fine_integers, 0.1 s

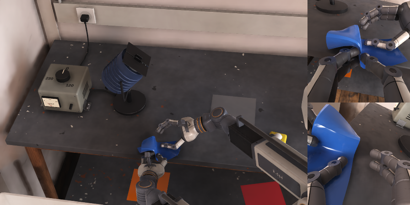R 698 -47 22, 53 73 -43, 84 -42 33, 40, tips 0 -29 145, 12 28 146, -12 28 146. L 638 30 26, 68 -60 -42, -62 -78 10, 0, tips 0 11 147, 12 -7 149, -12 -6 148. Camera -282 581 1453, 59 -36 -73, -57 -82 -6
69813,-4718,2236,-19226,-14923,-14744,4007,0,-2929,14510,1151,2805,14646,-1151,2772,14646,63831,2997,2556,22268,-7056,13672,0,0,1083,14741,1152,-659,14854,-1151,-584,14799

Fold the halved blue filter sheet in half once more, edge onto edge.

69864,-4684,1980,-19256,-15005,-14752,4331,0,-3183,14586,1151,2763,14671,-1152,2806,14653,63823,3003,2557,22282,-6905,13573,0,0,239,14423,1151,37,14578,-1152,38,14612
